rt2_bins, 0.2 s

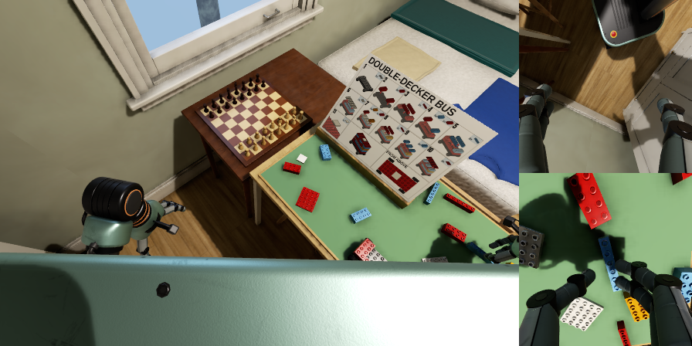R 246 -704 73, 0 0 -100, 51 -86 0, 24, tips 0 -21 145, 12 20 147, -12 20 146. L 259 259 196, -1 0 -100, -93 36 1, 126, tips 0 75 145, 12 -74 147, -12 -74 147. Base. Camera 118 4 816, 46 1 -89, 2 -100 0

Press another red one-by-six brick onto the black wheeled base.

0 127 127 128 128 128 128 207 128 128 128 128 128 128 128 128 128 127 127 128 128 128 128 0 128 128 128 128 128 128 128 128 128 108 101 149
